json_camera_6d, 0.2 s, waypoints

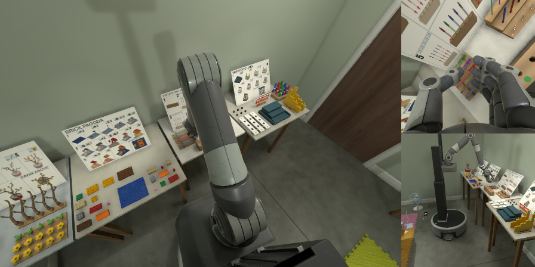R -61 -37 1054, -14 5 99, 84 53 9, 16, tips 0 -21 176, 30 19 178, 0 19 178, -30 19 178. Base. Head -20 52. Camera 1716, 0 -62 -79
{"arm": {"position": [-0.061, -0.037, 1.054], "rotation": [0.523, -0.844, 0.114, 0.841, 0.534, 0.091], "gripper": 0.016, "thumb": [0.000, -0.021, 0.176], "index": [0.030, 0.019, 0.178], "middle": [0.000, 0.019, 0.178], "ring": [-0.030, 0.019, 0.178]}, "base": [0.000, 0.000, 0.000], "head": [-0.350, 0.903]}

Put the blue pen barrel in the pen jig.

{"arm": {"position": [-0.066, -0.030, 1.048], "rotation": [0.616, -0.767, 0.178, 0.776, 0.630, 0.030], "gripper": 0.016, "thumb": [0.000, -0.021, 0.176], "index": [0.030, 0.019, 0.178], "middle": [0.000, 0.019, 0.178], "ring": [-0.030, 0.019, 0.178]}, "base": [0.000, 0.000, 0.000], "head": [-0.350, 0.903]}
